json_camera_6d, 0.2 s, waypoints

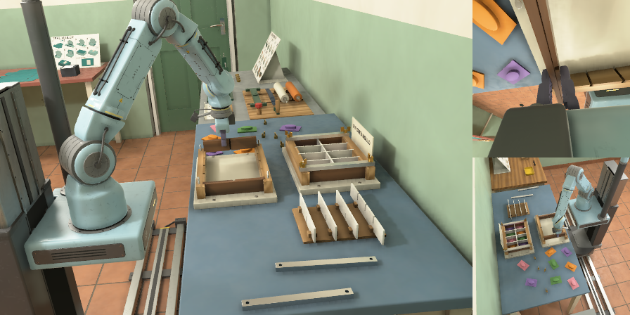R -42 -57 1466, 7 91 40, 6 40 -92, 13. Base. Camera 603, -7 -92 -39
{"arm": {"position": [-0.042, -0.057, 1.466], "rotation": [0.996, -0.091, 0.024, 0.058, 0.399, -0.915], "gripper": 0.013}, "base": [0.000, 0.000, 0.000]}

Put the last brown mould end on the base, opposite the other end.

{"arm": {"position": [-0.042, -0.055, 1.467], "rotation": [0.996, -0.091, 0.024, 0.058, 0.398, -0.915], "gripper": 0.000}, "base": [0.000, 0.000, 0.000]}
